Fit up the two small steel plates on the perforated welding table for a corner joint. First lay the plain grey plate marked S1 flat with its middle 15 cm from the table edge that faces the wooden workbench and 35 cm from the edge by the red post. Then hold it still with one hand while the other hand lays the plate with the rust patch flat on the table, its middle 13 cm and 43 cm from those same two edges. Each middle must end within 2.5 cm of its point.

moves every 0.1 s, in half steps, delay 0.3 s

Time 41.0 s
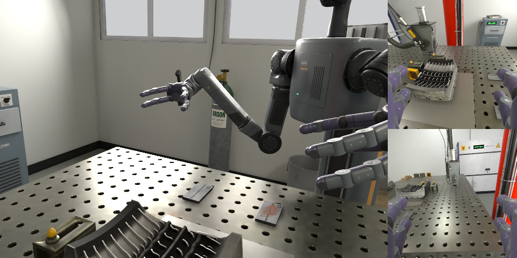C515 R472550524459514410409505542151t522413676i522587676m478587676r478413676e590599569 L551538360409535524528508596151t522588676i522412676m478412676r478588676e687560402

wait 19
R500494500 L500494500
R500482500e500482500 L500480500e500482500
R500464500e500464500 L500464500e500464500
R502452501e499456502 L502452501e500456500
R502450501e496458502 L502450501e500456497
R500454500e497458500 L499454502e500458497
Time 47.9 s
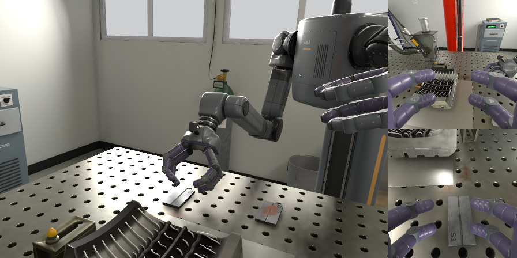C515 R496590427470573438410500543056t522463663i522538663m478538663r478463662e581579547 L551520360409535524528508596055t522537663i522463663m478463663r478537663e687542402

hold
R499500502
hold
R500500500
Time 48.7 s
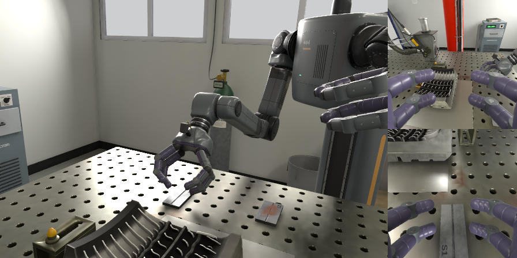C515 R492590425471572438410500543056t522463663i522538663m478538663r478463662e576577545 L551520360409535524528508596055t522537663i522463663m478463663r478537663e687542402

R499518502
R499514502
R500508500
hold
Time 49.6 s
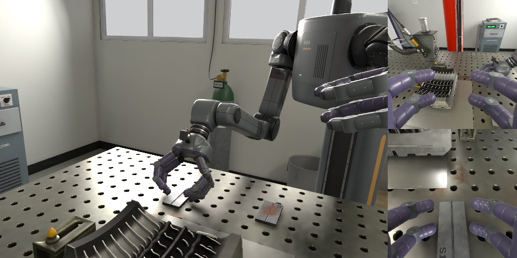C515 R491595425470572437410500543056t522463663i522538663m478538662r478463662e577577545 L551520360409535524528508596055t522537663i522463663m478463663r478537663e687542402

R500508503t500515492i500476490m500473489r500527489
R500512500t500516491i500475487m500470485r500530485
Rt500496502i500508502m500495498r500505498
Rm500495498
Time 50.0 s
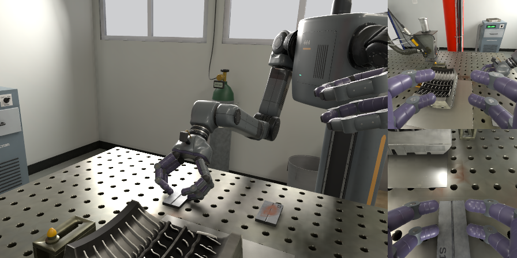C515 R491596425471572437410500543035t522472658i522526658m478531658r478469658e577577545 L551520360409535524528508596055t522537663i522463663m478463663r478537663e687542402

Rm500494497r500506497
Rm500492497r500508497
Rm500491497r500509497
Rm500490497r500510497
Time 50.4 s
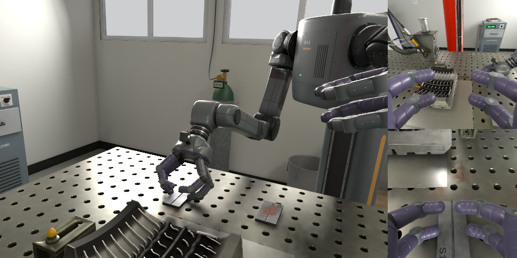C515 R491596425471572438409500543021t522478655i522518654m478531658r478469657e577577545 L551520360409535524528508596055t522537663i522463663m478463663r478537663e687542402

R500508503m500489497r500511497
R500500503m500488497
R500490503m500487496r500512496
R499482502m500487496r500513496
R500476500m500487495r500514495
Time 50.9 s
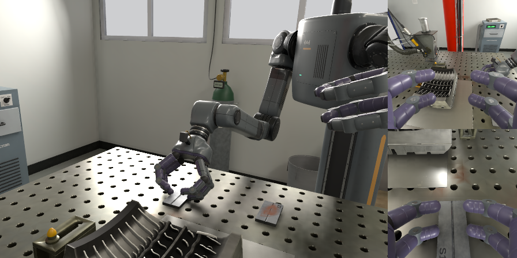C515 R491596425471572438409500543032t522474656i522526656m478531657r478469657e577577545 L551520360409535524528508596055t522537663i522463663m478463663r478537663e687542402

R500468500m500486494
R500468500m500485494r500515494
R500476500m500484493
R500482500r500516493
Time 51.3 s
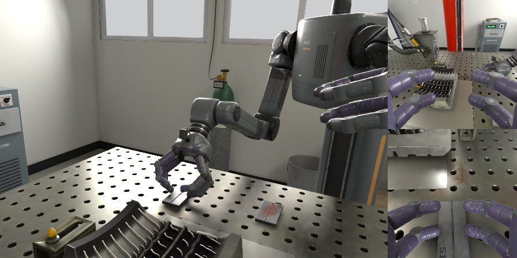C515 R491593425471573438410500543032t522474656i522526656m478530658r478470658e577577545 L551520360409535524528508596055t522537663i522463663m478463663r478537663e687542402

R502490501m500483493r500517493
Rm500483492r500518492
Rm500482492
Rm500481491r500519491
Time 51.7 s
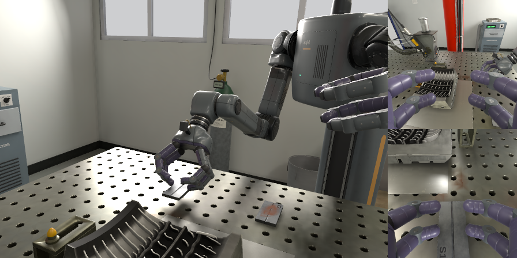C515 R491588425471572437410500543032t522474656i522526656m478530658r478470658e576576544 L551520360409535524528508596055t522537663i522463663m478463663r478537663e687542402

R499498504t500496500i500504500m500484491r500516491
R495496519
R491496536t500497500
R487496557m500484491r500517491
R483496571500502500500m500484490r500517490e502510545
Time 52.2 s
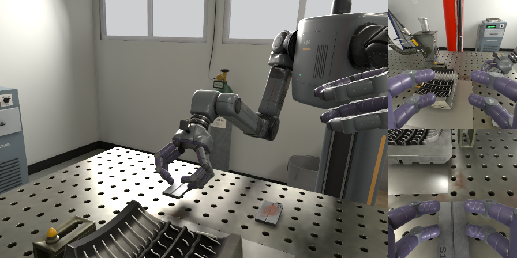C515 R491588425471572437410500543036t522472656i522527656m478530657r478470657e576576544 L551520360409535524528508596055t522537663i522463663m478463663r478537663e687542402

R480498577
R480504574500502500500
R482510566
R487516554501502498500
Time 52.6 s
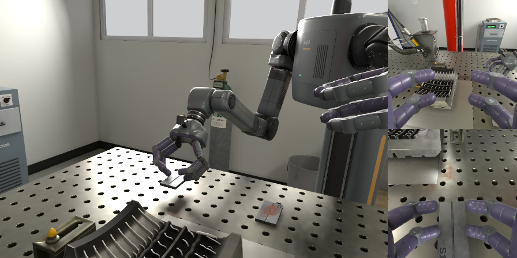C515 R488587438470572438410500543040t522470656i522529656m478531656r478470657e577578551 L551520360409535524528508596055t522537663i522463663m478463663r478537663e687542402

R492520535m500483491
R496522520
R498520509m500482491
R500516503
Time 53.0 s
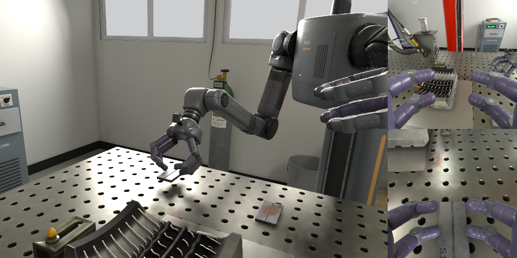C515 R484590452469572438411500545040t522470656i522529656m478531656r478470656e579580560 L551520360409535524528508596055t522537663i522463663m478463663r478537663e687542402

R502512501r500517491
R502508501
Rr500517490
Rm500481491
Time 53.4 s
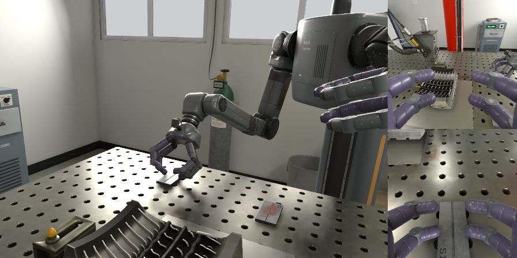C515 R484595453470572438410500545040t522470656i522529656m478531656r478470656e581580562 L551520360409535524528508596055t522537663i522463663m478463663r478537663e687542402

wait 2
Rt500494504i500509508m500488502r500511502
Rt500492508i500510509m500490505r500509505
R500498503m500491506r500508506
R500500503m500494505r500506505
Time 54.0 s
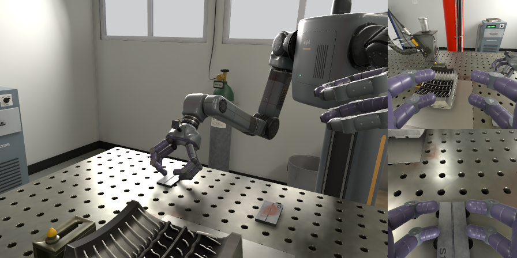C515 R484595453469572438411500545040t522470656i522529656m478531655r478469656e581580562 L551520360409535524528508596055t522537663i522463663m478463663r478537663e687542402

R502502501m500496503r500504503
R502502501t500499501m500499502r500502502
R500500500m500501501r500500501
R500500500m500503501r500497501
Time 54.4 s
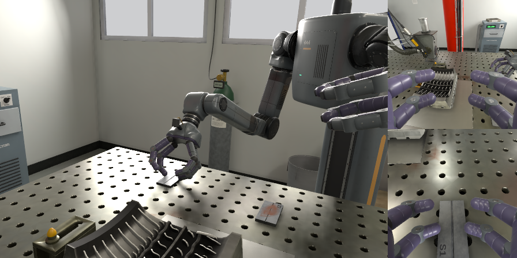C515 R484594454469573438411500545058t522462664i522539665m478529663r478470663e581580562 L551520360409535524528508596055t522537663i522463663m478463663r478537663e687542402

Rt500500499m500505500r500495500
Rm500506500r500494500
Rt500500501m500506500r500493500
Rt500499501m500505500
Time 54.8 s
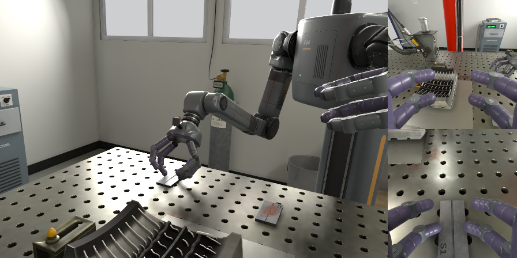C515 R484593454469573438410500545059t522461665i522539665m478529665r478471665e581581562 L551520360409535524528508596055t522537663i522463663m478463663r478537663e687542402

R500496500t500502498i500496493m500500493r500500493 L499500504
R499488502499496502500t500513491i500488491m500491490r500509490 L490506518497498500500
R499480502499490502500t500512491i500488492r500510491 L482514534496496499500
R499486502497478500500i500490496m500491496r500510496 L471526551496492499500
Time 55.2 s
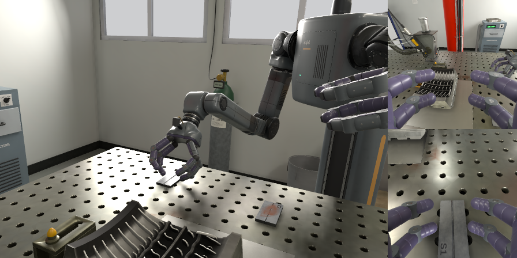C515 R485594454470573438410500545059t522461665i522539665m478536666r478463666e581581562 L551520360409535524528508596055t522537663i522463663m478463663r478537663e687542402

R497496500494468501500i500490499m500489499r500510499 L462536562494488498500
R496500502493462499500i500488500m500488500r500512500 L455550567495480493500
R496502502493462499500t500502500i500488500m500488500r500512500 L451558569499472492500e529476509
R496504502494462501500t500503500i500495500m500495500r500505500 L458560561500468490500e527466499
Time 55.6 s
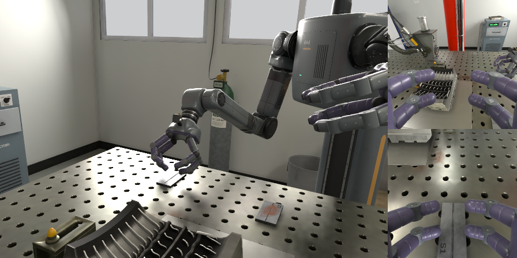C515 R485591454474572435407500537035t522473656i522527656m478528656r478473656e578580564 L547523367409536520525511596056t522537663i522463663m478463663r478537663e689543405

R497504503494464501500t500510500i500495500m500495500r500505500 L466562550502468488500
R497502500493464499500t500512500 L476562542505466488500
R496506502493464499500t500501500i500497499m500497499r500503499 L482562537506466489500
R494504501494468501500t500505496i500488493m500488493r500512493 L489558532507466488500
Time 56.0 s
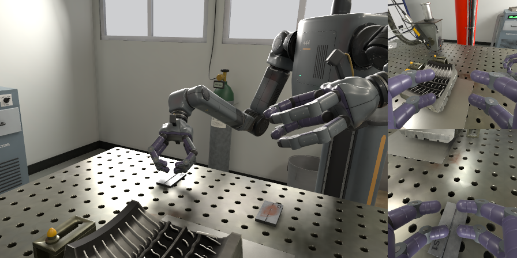C515 R485591454493568427400501510021t522475656i522515656m478515656r478485656e569577567 L537536380409542502507511599056t522537663i522463663m478463663r478537663e694540407

R497502500496474502500t500504500i500499500m500499500r500501500 L494556529509464486500
R500506500497484500500t500507497i500493496m500493496r500507496 L501554524509464486500
R500510500t500500503i500506504m500504503r500496503 L505552522509466489500
R500508500t500500502 L506538518508476491500
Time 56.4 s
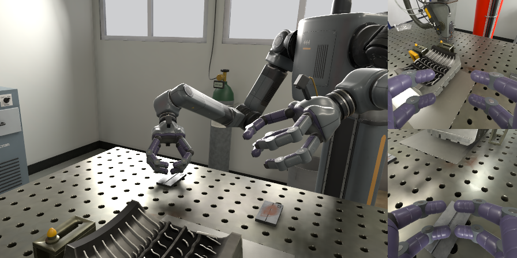C515 R485592454510565425401500486010t522482656i522512656m478512656r478488655e561574567 L533548387414548484486508599056t522537663i522463663m478463663r478537663e693538404

R500504500t500500502i500505503m500504502 L507522511505486494500
R500504500 L505514507502490494500
R500504500 L504514508501490496500e488492480
R500506500 L503514505503490497500e491476467
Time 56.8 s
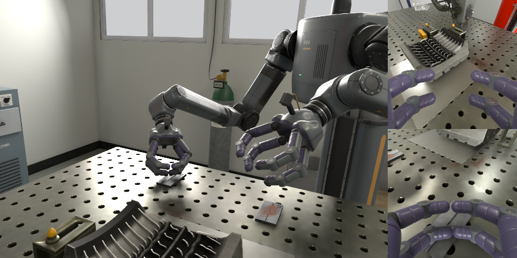C515 R485594454518564425403500477004t522487656i522510655m478510655r478490655e558572567 L533560392425557466460503592056t522537663i522463663m478463663r478537663e686545404

L505514504503490497500e490444443
R500508500r500499501 L505514504503492497500e482410421
Rm500501501 L503514505504492495500e470388411
Rr500498501 L505514507504490495500e458380416
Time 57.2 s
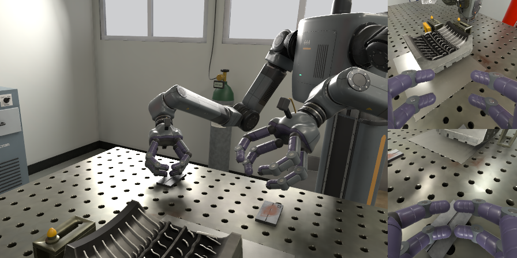C515 R485594454518564425403500477004t522488656i522512656m478512655r478489655e558573567 L534564393429559461453503588056t522537663i522463663m478463663r478537663e684544401

L504512511504490495500e448386428
L504514514504490495500e448420450
Rr500498502 L504514511503490497500e454452467
Rm500502502 L504514508503490497500e459464474
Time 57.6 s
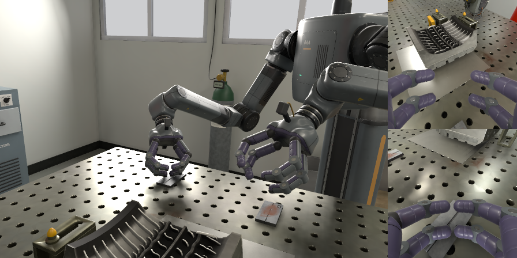C515 R485594454517564425403500477004t522488656i522512656m478512655r478489655e558573567 L536567394434561457447502585056t522537663i522463663m478463663r478537663e679521383

L506514508504488495500e459468477
L508514509505486497500e449454476
Rr500498502 L509514515505486497500
L511516515505484494500
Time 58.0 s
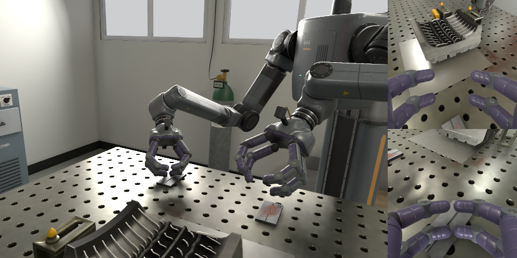C515 R485594454517564425403500477004t522488656i522512656m478511655r478488655e558573567 L537570397438564454441501581056t522537663i522463663m478463663r478537663e669508375

L512514510505484494500e405398484
Rr500497503 L514520514505480494500e395406492
Rm500503502 L519526521506476492500e389422499
L523534529509474492500e390446508
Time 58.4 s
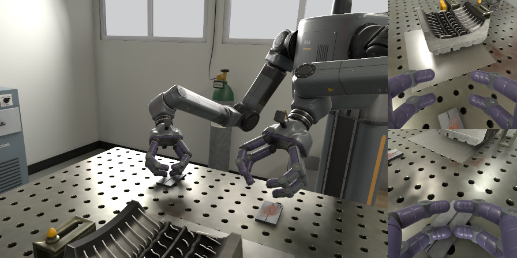C515 R485594454517564425403499477004t522488656i522512656m478511655r478488655e558573567 L539573399444566451434499575056t522537663i522463663m478463663r478537663e654494369

L523536529508472494500e389454515
R502510501 L524540528508474494500e392460525
L521538522507478495500e407468527
L516534518507482495500e427478526
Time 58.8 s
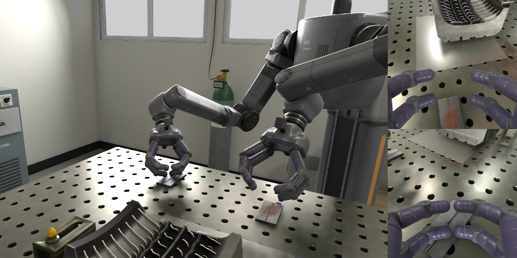C515 R484594454517564425403500477004t522488656i522512656m478512656r478488656e558573567 L544579403457572445421499561056t522537663i522463663m478463663r478537663e631478369

L513526513504488495500e448486519
Rr500496503 L506518508503494497500e467492515
hold
L500502500
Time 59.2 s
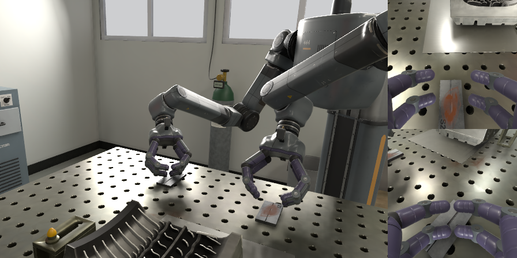C515 R485594454517564425403499477004t522488656i522512656m478512656r478489656e558572567 L549586408468575442412499548056t522537663i522463663m478463663r478537663e610471374

hold
hold
L498508499e491496505
L497516497e478492511
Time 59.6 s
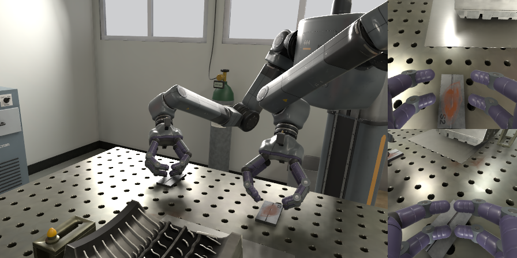C515 R485594454517564425403499477004t522488656i522512656m478512656r478489656e558573567 L550590409472577442410500544056t522537663i522463663m478463663r478537663e606470376

Rr500495503 L496520499e473492514
L497520500e474494512
L500518500e480500509
Rm500502502 L498514499
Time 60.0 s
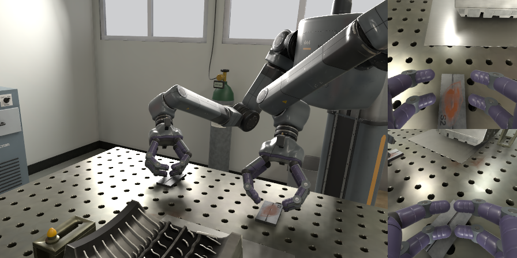C515 R485594454517564425403499477004t522488656i522512656m478512656r478489656e558573567 L550591409472577442410500544056t522537663i522463663m478463663r478537663e604469377

L498510499
hold
Lr500501500
R500510500
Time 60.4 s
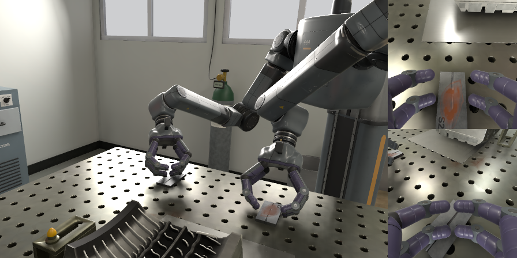C515 R484594454517564425403499477004t522488656i522512656m478512656r478488656e558572567 L550595409472577442410500544056t522537663i522463663m478463663r478537663e599469379

Lt500498497i500504493m500504493r500497493
L500506500t500489493i500511493m500511493r500489493
L500506500t500493497i500508498m500508498r500492498
L500506500t500488494i500517496m500516496r500483496
L500506500t500493497i500512497r500486497
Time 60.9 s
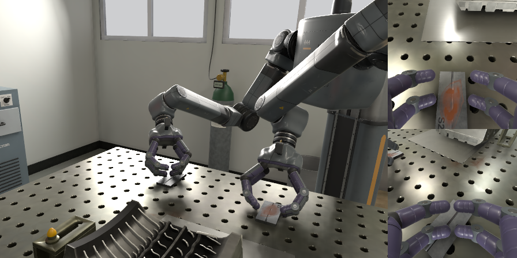C515 R484594454517564425403499477004t522488656i522512656m478512656r478488656e558572567 L550596409472577442410500544051t522536661i522465659m478466659r478535659e599469379

L498508499t500495497r500486495
L498510499t500502501i500494501m500505498r500495498
Rm500502501 Lm500506498
Lm500507497r500494497
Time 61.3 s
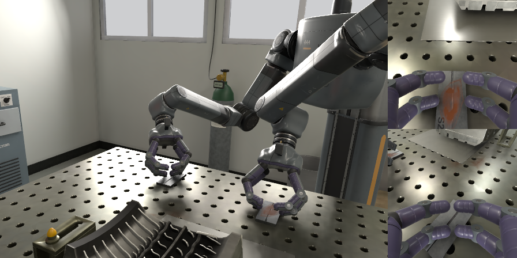C515 R484594454517564425403499477004t522488656i522512656m478512656r478487656e558572567 L550596409472577442410500544023t522523655i522481655m478469658r478530658e599469379

Lm500508497
Lm500509497r500492498
Rr500497502 L500508500m500510497
Lm500511497r500491498
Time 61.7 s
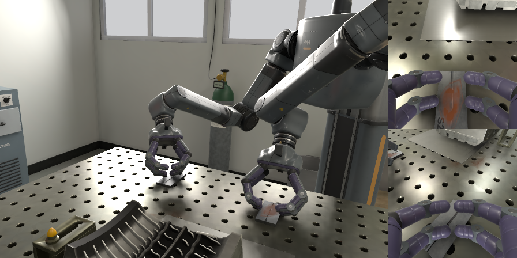C515 R484594454517564425403499477004t522488656i522512656m478512656r478487656e558572567 L550596409472577443410500544031t522525656i522475656m478469657r478530657e599470379

L500506500m500512497r500490498
L500498500m500513497r500489498
L500490500m500514497
L500482500m500514496r500488497
L498474499m500514495r500487495
L498472499m500514494r500486494
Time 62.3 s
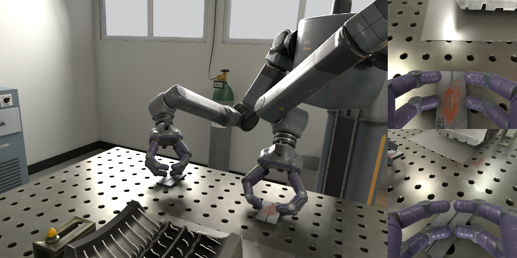C515 R484594454517564425403499477004t522488656i522512656m478512656r478487656e558572567 L550596409472577443410500544032t522526656i522474656m478469657r478530657e599469379

L500472500m500515494r500485493
L499478502m500515493r500484492
L499484502m500516493r500483492
Rr500498502 Lm500516492r500482491
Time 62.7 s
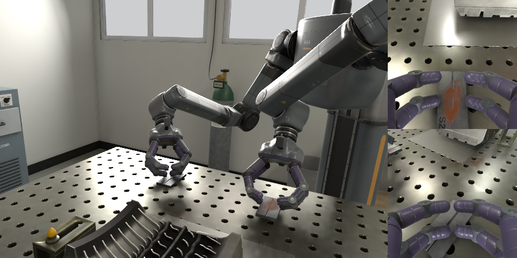C515 R484594454517564425403500477004t522488656i522512656m478512656r478487656e558572567 L550591409472577442410500544032t522526656i522474656m478471658r478531659e602467379

L500496500m500517492
Lm500517491r500481490
Lm500518491r500480489
L499500502500502500500t500504500i500496500m500515491r500483489
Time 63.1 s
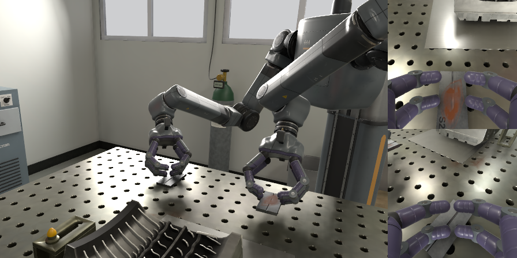C515 R484594454517564425403500477004t522488656i522512656m478512656r478487656e558572567 L550588409472577442410500544032t522526656i522474656m478471658r478531658e605465378

L493498512500510500500m500515490r500483489
Rm500501501 L487496523500520500500i500497500m500515490r500483489
L480496533500530500500m500516490
L475496539500536500500
L471496541500538500500
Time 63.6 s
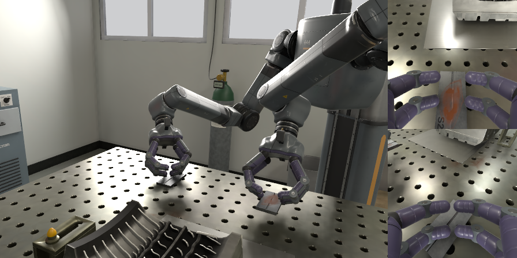C515 R484594454517564425403500477004t522488656i522512656m478512656r478487656e558572567 L549588410470576443412500547038t522529656i522472656m478469657r478530656e604464379

Rr500499502 L471496541501538498500m500518490
L471496541501538498500
L470498540502538501500
L468498539502538501500
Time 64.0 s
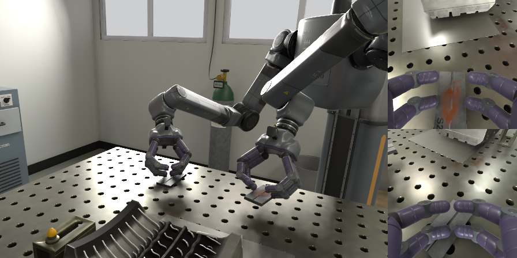C515 R484594454517564425403500477004t522488656i522512656m478512656r478487656e558572567 L544587418456576452426500568040t522530656i522471656m478468656r478530655e602461381

L468498539501538498500m500518491e515500494
L467500537501540498500e526514485
L465502536502540501500m500519491
L464502535502538501500r500483492
